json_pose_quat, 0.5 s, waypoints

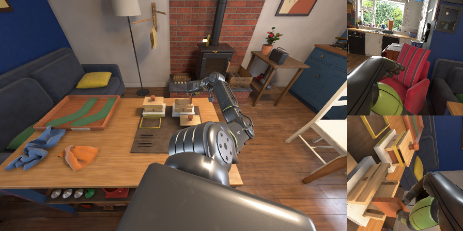R 161 -786 171, 18 -55 -81, 96 28 3, 0, tips 15 35 124, 16 55 126, 6 45 63, -10 43 56, -22 42 51. L 488 221 338, 71 -42 -56, -67 -64 -38, 96, tips 15 12 123, 21 -106 124, 4 -106 125, -13 -107 122, -28 -104 102. Base. Head -71 43. Camera 46 -81 642, 23 -69 -69, -95 -32 0
{"right": {"position": [0.161, -0.786, 0.171], "rotation": [0.252, 0.574, 0.759, -0.174], "gripper": 0.000, "thumb": [0.015, 0.035, 0.124], "index": [0.016, 0.055, 0.126], "middle": [0.006, 0.045, 0.063], "ring": [-0.010, 0.043, 0.056], "little": [-0.022, 0.042, 0.051]}, "left": {"position": [0.488, 0.221, 0.338], "rotation": [0.015, 0.774, -0.425, 0.469], "gripper": 0.096, "thumb": [0.015, 0.012, 0.123], "index": [0.021, -0.106, 0.124], "middle": [0.004, -0.106, 0.125], "ring": [-0.013, -0.107, 0.122], "little": [-0.028, -0.104, 0.102]}, "base": [0.000, 0.000, 0.000], "head": [-1.245, 0.753]}

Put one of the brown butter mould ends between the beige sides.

{"right": {"position": [0.160, -0.783, 0.162], "thumb": [0.016, 0.048, 0.120], "index": [0.019, 0.042, 0.121]}}
